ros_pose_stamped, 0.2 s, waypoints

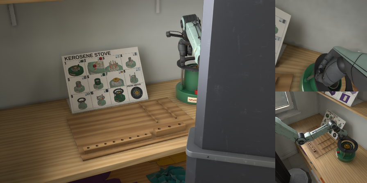R 725 233 217, 0 1 -100, 99 13 0, 7, tips 20 37 148, 21 72 150, 9 54 76, -14 51 67. Base. Camera -787 89 721, 88 23 -41, 24 -97 -2
pose: {position: {x: 0.7249, y: 0.2331, z: 0.2171}, orientation: {x: -0.659, y: -0.752, z: -0.003, w: 0.001}}
gripper: {position: 0.0067}
thumb: {thumb_x: 0.0200, thumb_y: 0.0372, thumb_z: 0.1482}
index: {index_x: 0.0212, index_y: 0.0718, index_z: 0.1499}
middle: {middle_x: 0.0085, middle_y: 0.0542, middle_z: 0.0758}
ring: {ring_x: -0.0137, ring_y: 0.0514, ring_z: 0.0674}
base: {forward: 0.0000, left: 0.0000, turn_left: 0.000}

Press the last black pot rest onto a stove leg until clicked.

pose: {position: {x: 0.7250, y: 0.2331, z: 0.2168}, orientation: {x: -0.659, y: -0.752, z: 0.000, w: 0.002}}
gripper: {position: 0.0062}
thumb: {thumb_x: 0.0200, thumb_y: 0.0361, thumb_z: 0.1480}
index: {index_x: 0.0212, index_y: 0.0727, index_z: 0.1498}
middle: {middle_x: 0.0085, middle_y: 0.0534, middle_z: 0.0765}
ring: {ring_x: -0.0136, ring_y: 0.0505, ring_z: 0.0680}
base: {forward: 0.0001, left: -0.0001, turn_left: 0.000}
